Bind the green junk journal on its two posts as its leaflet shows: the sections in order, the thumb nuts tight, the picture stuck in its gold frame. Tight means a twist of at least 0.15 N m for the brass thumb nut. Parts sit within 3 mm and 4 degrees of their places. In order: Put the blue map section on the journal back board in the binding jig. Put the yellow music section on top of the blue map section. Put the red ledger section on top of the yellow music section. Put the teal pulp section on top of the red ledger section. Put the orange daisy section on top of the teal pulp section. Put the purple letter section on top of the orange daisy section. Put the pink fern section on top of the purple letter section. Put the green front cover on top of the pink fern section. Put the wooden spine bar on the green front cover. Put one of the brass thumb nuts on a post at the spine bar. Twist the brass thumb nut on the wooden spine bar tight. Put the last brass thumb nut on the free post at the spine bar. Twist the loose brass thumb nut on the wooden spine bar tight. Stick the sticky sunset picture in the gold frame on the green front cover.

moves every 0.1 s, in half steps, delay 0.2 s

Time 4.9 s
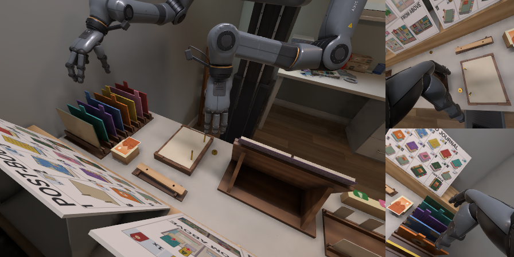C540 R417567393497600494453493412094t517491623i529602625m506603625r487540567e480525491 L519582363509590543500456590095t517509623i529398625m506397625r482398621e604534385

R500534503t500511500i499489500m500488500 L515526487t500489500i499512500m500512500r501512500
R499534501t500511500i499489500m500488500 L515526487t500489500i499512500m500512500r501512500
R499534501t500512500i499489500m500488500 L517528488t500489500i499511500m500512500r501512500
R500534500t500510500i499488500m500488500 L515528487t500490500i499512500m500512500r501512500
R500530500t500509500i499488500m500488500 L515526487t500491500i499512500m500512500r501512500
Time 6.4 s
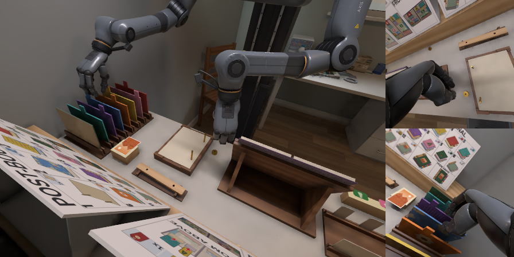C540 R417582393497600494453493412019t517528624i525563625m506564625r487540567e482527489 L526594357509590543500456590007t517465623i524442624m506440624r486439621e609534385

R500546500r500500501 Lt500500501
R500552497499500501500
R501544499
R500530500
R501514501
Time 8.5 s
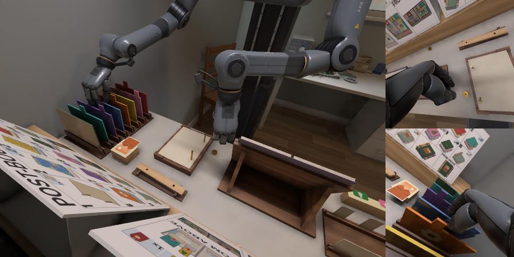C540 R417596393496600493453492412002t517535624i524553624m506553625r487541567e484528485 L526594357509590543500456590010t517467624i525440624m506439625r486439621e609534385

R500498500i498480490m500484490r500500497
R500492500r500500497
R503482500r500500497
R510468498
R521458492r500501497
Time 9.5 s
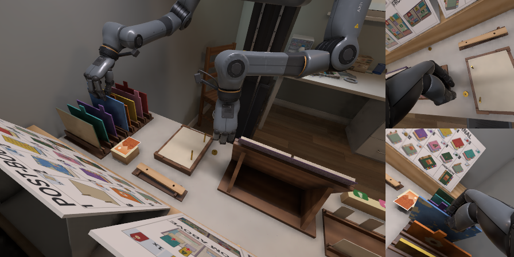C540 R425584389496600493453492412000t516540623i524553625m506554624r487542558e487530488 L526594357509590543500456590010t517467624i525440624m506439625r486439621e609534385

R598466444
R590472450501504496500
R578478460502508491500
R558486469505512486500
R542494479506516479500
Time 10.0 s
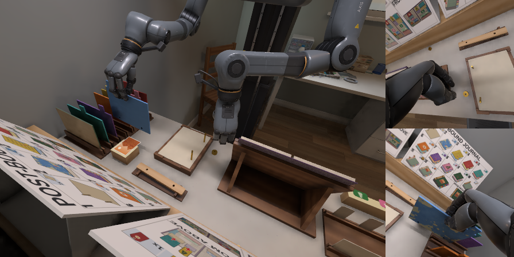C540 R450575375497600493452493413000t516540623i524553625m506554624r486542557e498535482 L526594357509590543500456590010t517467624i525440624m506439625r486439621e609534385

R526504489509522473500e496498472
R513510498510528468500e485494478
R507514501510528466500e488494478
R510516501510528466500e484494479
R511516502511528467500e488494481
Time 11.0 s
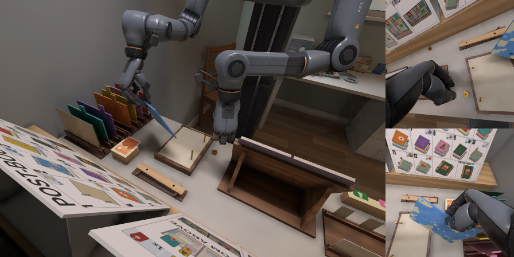C540 R465578371547588498426538445000t516540623i524554625m506554624r486542557e497534469 L526594357509590543500456590010t517467624i525440624m506439625r486439621e609534385

R513522509510530468500e500498492
R516522512511530467500e501500496
R519522512510528466500e494498503
R518522513509528467500t507534482i498479490m500485491r500501499e501500501
R518524513509528467500e507502501
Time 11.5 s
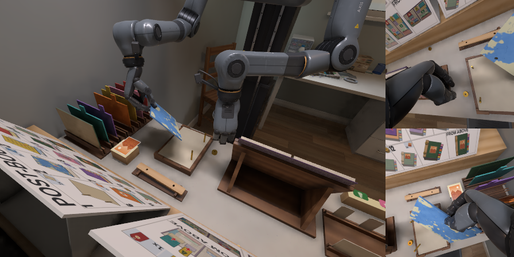C540 R469584373571570489431566470000t516540623i524554625m506554624r486542557e495533467 L526594357509590543500456590010t517467624i525440624m506439625r486439621e609534385

R523524513510528466500e499502507 L500500500
R525524515511528467500e503504508
R525522515510530468500e505504510
R526522513509528467500e502502515
R526524513510526468500e506504514
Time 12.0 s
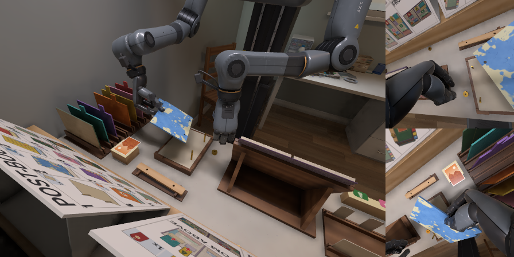C540 R476589376584546473450587493000t517540623i524553625m506554624r486543556e496534468 L526594357509590543500456590010t517467624i525440624m506439625r486439621e609534385

R527526509509522473500e507504510
R528528502505518480500e503500508
R528528496504512487500e504500504
R525524493503506494500
R521518492
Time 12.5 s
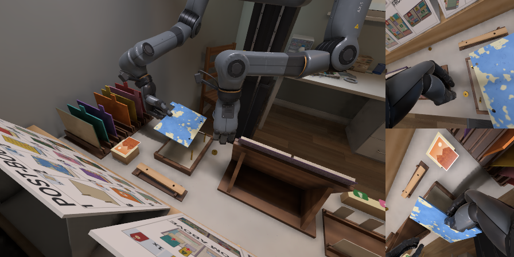C540 R483595378586526456475596509000t517540623i524553625m506554624r486543556e497534471 L526594357509590543500456590010t517467624i525440624m506439625r486439621e609534385

R514512494e497498497
R506506497500500500500e492496500
R500502500
hold
hold
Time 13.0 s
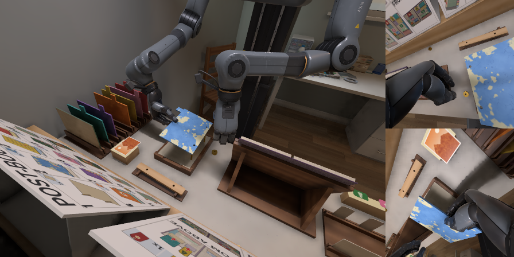C540 R488600376585524454478597511000t517540623i524553625m506554624r486543556e497534471 L526594357509590543500456590010t517467624i525440624m506439625r486439621e609534385

R500506500499502501500
R501514501499504504500t508534482i498478489
R501520501499506504500
R501522501499506504500
R501520501
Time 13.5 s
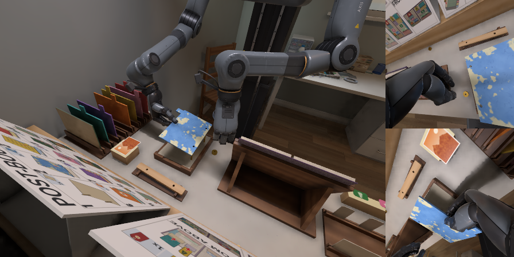C540 R488602377584526453477597511000t517539623i524553625m506554624r486543556e498535471 L526594357509590543500456590010t517467624i525440624m506439625r486439621e609534385

R500516500
R500514500
R500510500
hold
hold
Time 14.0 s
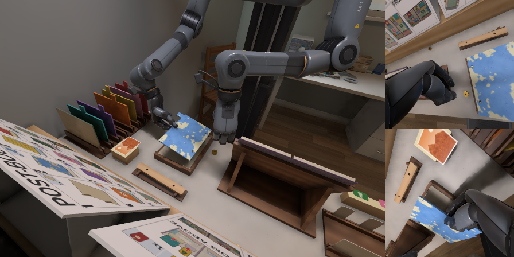C540 R488607377583527451475596511000t517539623i524553625m506553624r486543556e499535470 L526594357509590543500456590010t517467624i525440624m506439625r486439621e609534385

hold
R500508500
R500516500502500504500e489498500
R500524500505500507500e483496501
R500530500505500510500e488496495
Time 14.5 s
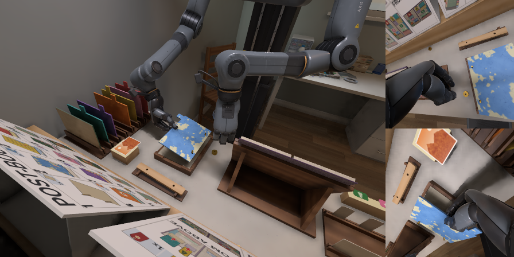C540 R488609376583527451475596511000t517539623i524553625m506553623r486543556e499535470 L526594357509590543500456590010t517467624i525440624m506439625r486439621e609534385

R500530500506500511500
R500526500509500514500
R501516499508500515500
R501506499505502513500
hold
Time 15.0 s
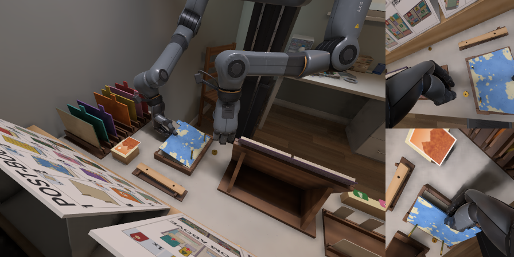C540 R488616377580537453466593516000t517539623i524553625m506554624r486543556e497534468 L526594357509590543500456590010t517467624i525440624m506439625r486439621e609534385

R501502499501500501500
hold
hold
R500502500t503518493i499488495m500492496
Rt500501500i500499500m500499500
Rt500499500i500501500m500501500
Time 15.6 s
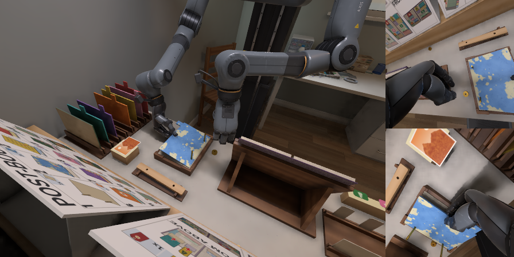C540 R487617376578542453461590518000t517539623i524554625m506554624r486543556e498534468 L526594357509590543500456590010t517467624i525440624m506439625r486439621e609534385

Rt500499500i500501500m500502500
Rt500499499i500502499m500503499
Rt501499500i500503500m500504500
Rt501493500i501509500m500511501r500498504
Rt500492500m500514502r500499505
Rm500516503r500499505
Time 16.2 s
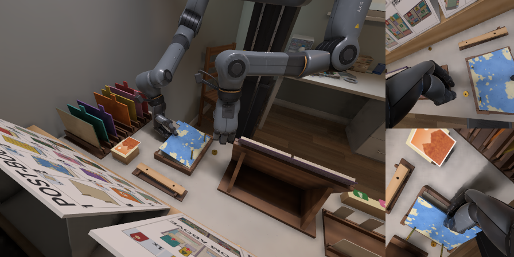C540 R488617376577543453461590518004t517535623i524557625m506554622r486543556e498534468 L526594357509590543500456590010t517467624i525440624m506439625r486439621e609534385

Rt499499500m500517504r500499505
Rt500501500m500518504r500499505
Rm500518504r500499504
R499508504m500518504
R493508507m500518505
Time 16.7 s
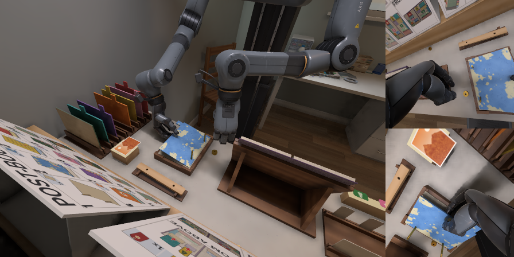C540 R487616376577543453461590518016t517529623i525564625m506559622r487541565e497534468 L526594357509590543500457590010t517467624i525440624m506439625r486439621e609534385

R485506511500498500500m500518505
R475500515500496503500m500519505
R467482518499492507500
R467458518496484513500
R467438515494476521500m500496500
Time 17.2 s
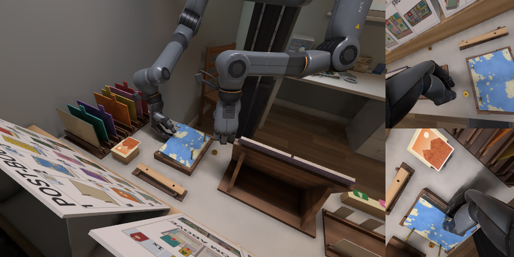C540 R484615378577545455459589518023t517529623i525564625m506573626r487540566e496534469 L526594357509590543500456590010t517467624i525440624m506439625r486439621e609534385

R467430515490468529500m500487498
R465434517490464532500m500486497
R461446519490462534500m500491498
R457456520491460536500
R456462522491460536500
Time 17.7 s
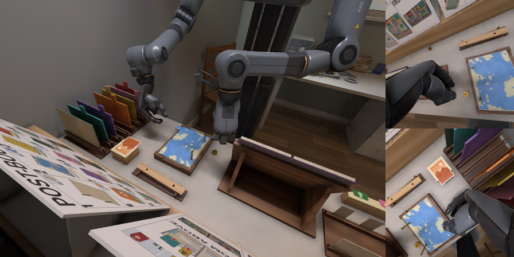C540 R474599383574561472436577498019t517529623i525564625m506566625r487540566e490532479 L526594357509590543500456590010t517467624i525440624m506439625r486439621e609534385

R457464523490462534500
R456464524490462534500
R454464523491462536500
R457464523491462536500
R457468526491462536500e471468544
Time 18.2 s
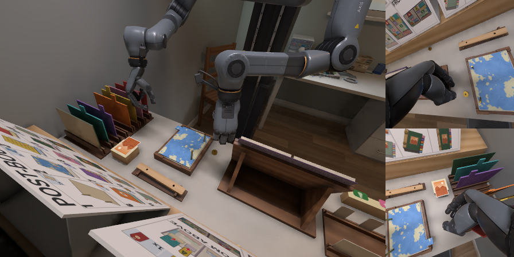C540 R461589390556582490421550465019t517529623i525564625m506564625r487540566e483527489 L526594357509590543500456590010t517467624i525440624m506439625r486439621e609534385

R452472529490462534500
R445478533490462534500
R436486536491462536500
R428490540491462536500
R421496544490462534500
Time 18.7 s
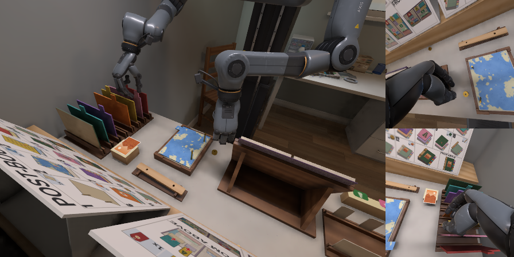C540 R447582398527596498428519434018t517529623i525564625m506564625r487540566e476519501 L526594357509590543500456590010t517467624i525440624m506439625r486439621e609534385

R424500544491466530500
R436504539494474524500
R453504527494482519500
R470504518496488513500
R485502511
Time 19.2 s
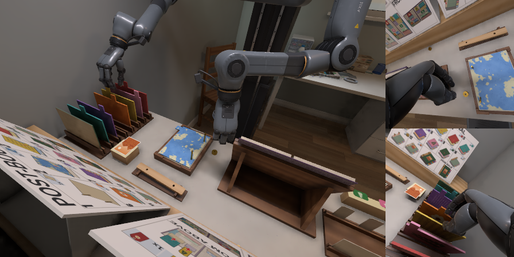C540 R426582409500600495449496414018t517529623i525564625m506564625r487540566e471508511 L526594357509590543500456590010t517467624i525440624m506439625r486439621e609534385

R495500506
R499500501500500500500
hold
hold
R503520500
R504538501
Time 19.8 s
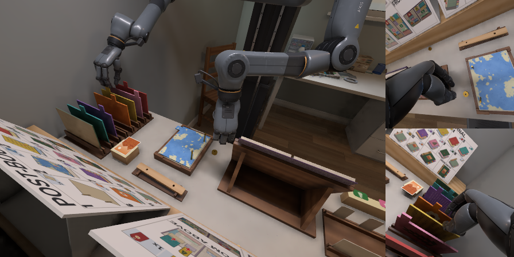C540 R423582411496600494453493412018t517529623i525564625m506564625r487540566e470506513 L526594357509590543500456590010t517467624i525440624m506439625r486439621e609534385

R504550501
R500552500499500501500
R500542500
R501526501
R501512501
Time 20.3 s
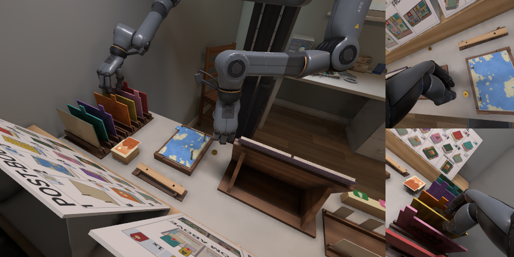C540 R424592411496600493453492412018t517529623i525564625m506564625r487540566e473512510 L526594357509590543500456590010t517467624i525440624m506439625r486439621e609534385

Rr500500501
hold
hold
Rt500502500i500496500m500497500
Rt500504500i499494500m500495500
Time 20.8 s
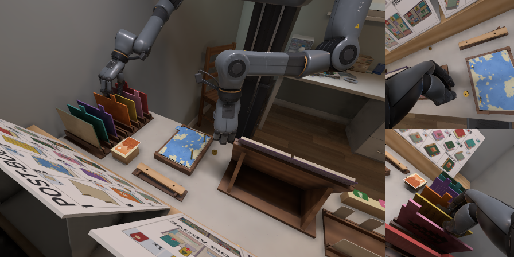C540 R424595411495600493453492412018t517530623i525564625m506564625r487540566e474513508 L526594357509590543500456590010t517467624i525440624m506439625r486439621e609534385

Rt500504500i499494500m500495500
Rt500504500i499493499m500495499
Rt500504500i499493499m500495499
Rt500504500i499494500m500495500
Rt500504500i500500499m500496500
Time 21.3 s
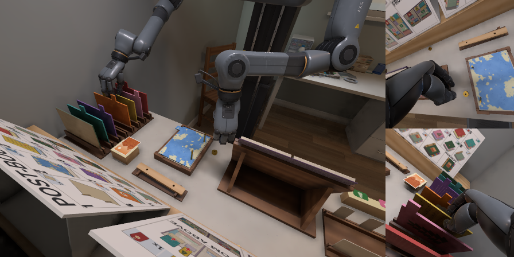C540 R424595411495600493453492412006t517534623i524556625m506558624r487540566e474514508 L526594357509590543500456590010t517467624i525440624m506439625r486439621e609534385

Rt500504500i500501499m500498500
Rt501512496i499491497m500495497r500500499
Rt503525488i499483494m500489493r500500497
Rt505535481i498479491m500483490
Rm500484491r500500497
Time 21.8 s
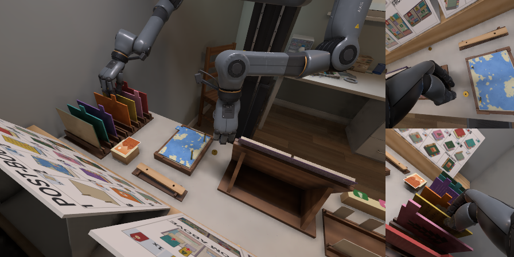C540 R424595411495600493453492412000t517538624i524553625m506554624r487541565e474514508 L526594357509590543500456590010t517467624i525440624m506439625r486439621e609534385

Ri498480490r500500497
hold
Rr500500497
R499500501
R499492501r500501497
R500482500
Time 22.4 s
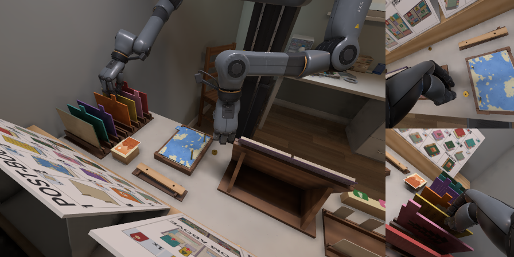C540 R424596411496600493453492412000t516539623i524553625m506553624r487541560e474513508 L526594357509590543500456590010t517467624i525440624m506439625r486439621e609534385

R508468494
R521458489r500501499
R542454479
R561452466
R579456456
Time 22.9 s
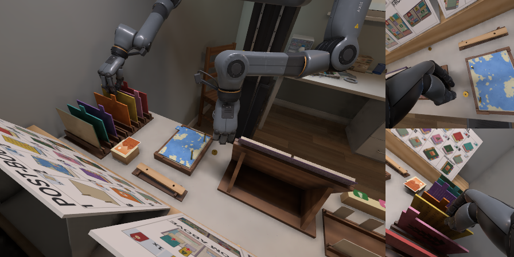C540 R426590410496600493453492412000t516539623i524553625m506553624r487542557e474512511 L526594357509590543500456590010t517467624i525440624m506439625r486439621e609534385

R590460450e518522492
R596462450
R596462450
R589468451501502496500
R576478456504506490500
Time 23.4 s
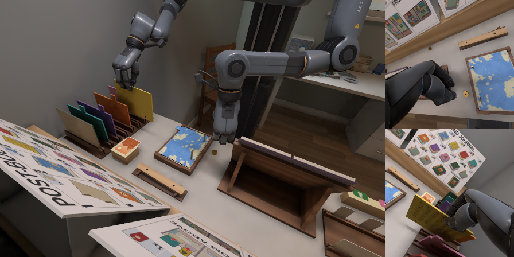C540 R447578398496600493453492412000t516539623i524553625m506553624r486542557e479517510 L526594357509590543500456590010t517467624i525440624m506439625r486439621e609534385

R555488464505514483500
R534498472506520479500
R519506479507524471500
R509512487509526467500t507534482i498479490r500501500
R505516491510528466500
